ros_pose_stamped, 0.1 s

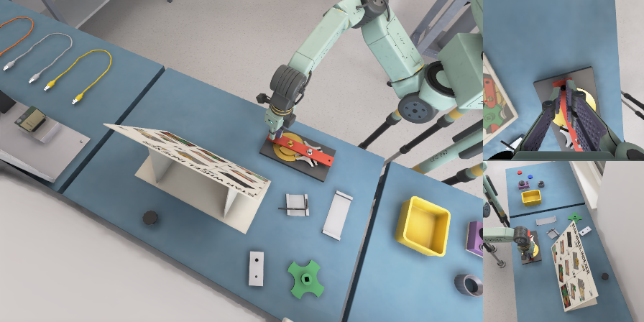R 706 89 62, 0 1 -100, -66 -75 0, 8. Base. Camera 823 506 776, -1 -40 -92, -100 -2 2
pose: {position: {x: 0.7059, y: 0.0885, z: 0.0621}, orientation: {x: -0.935, y: 0.355, z: 0.002, w: 0.003}}
gripper: {position: 0.0081}
base: {forward: 0.0000, left: 0.0000, turn_left: 0.000}

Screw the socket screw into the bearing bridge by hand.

pose: {position: {x: 0.7052, y: 0.0877, z: 0.0621}, orientation: {x: -0.935, y: 0.355, z: 0.002, w: 0.003}}
gripper: {position: 0.0183}
base: {forward: -0.0001, left: 0.0001, turn_left: 0.000}
